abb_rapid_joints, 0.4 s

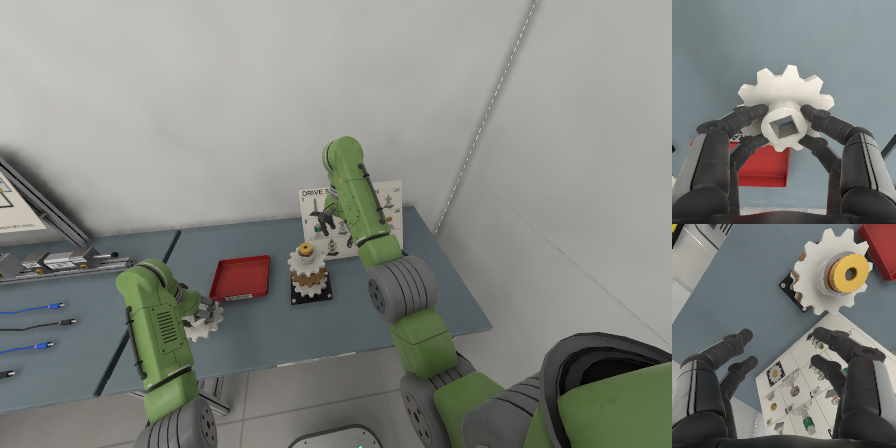R joints -10 25 78 15 105 165 69, 585 -107 269, -1 0 -100, 70 72 -1, 67, tips 18 -42 147, 18 41 147, -18 41 147, -18 -41 147. L joints 22 -15 63 67 132 136 18, 488 346 86, 14 -1 -99, 0 100 -1, 33, tips 19 25 145, 18 -25 146, -18 -24 145, -18 24 145. Torso joints 764. Base. Camera 116 -13 757, 72 -12 -68, -17 -99 0
T_ROB_R: MoveAbsJ [-10.1,24.5,78.5,15.1,104.5,165.3,68.7], vmax, fine, tool0;
T_ROB_R: g_MoveTo 66.7;
T_ROB_R: Set_thumb [18.4,-42.0,146.8];
T_ROB_R: Set_index [18.4,40.6,146.8];
T_ROB_R: Set_middle [-18.4,40.6,146.8];
T_ROB_R: Set_ring [-18.4,-40.5,146.8];
T_ROB_L: MoveAbsJ [22.1,-14.6,62.5,66.7,132.3,136.5,17.9], vmax, fine, tool0;
T_ROB_L: g_MoveTo 33.4;
T_ROB_L: Set_thumb [19.0,24.7,145.3];
T_ROB_L: Set_index [18.4,-24.7,145.5];
T_ROB_L: Set_middle [-18.4,-23.6,145.3];
T_ROB_L: Set_ring [-18.4,23.9,145.3];
Set_torso [764.3];
Set_base [0.0,0.0,0.0];

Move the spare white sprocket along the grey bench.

T_ROB_R: MoveAbsJ [-17.4,31.3,71.5,15.6,104.4,165.6,93.2], vmax, fine, tool0;
T_ROB_R: g_MoveTo 69.3;
T_ROB_R: Set_thumb [18.4,-42.6,146.8];
T_ROB_R: Set_index [18.4,42.8,146.7];
T_ROB_R: Set_middle [-18.4,42.8,146.7];
T_ROB_R: Set_ring [-18.4,-42.7,146.7];
T_ROB_L: MoveAbsJ [23.0,-13.9,53.7,68.8,138.6,126.5,23.2], vmax, fine, tool0;
T_ROB_L: g_MoveTo 18.9;
T_ROB_L: Set_thumb [17.8,1.1,135.7];
T_ROB_L: Set_index [20.4,11.3,128.5];
T_ROB_L: Set_middle [-16.4,10.4,129.8];
T_ROB_L: Set_ring [-16.4,-10.1,129.3];
Set_base [-0.2,-0.1,0.0];
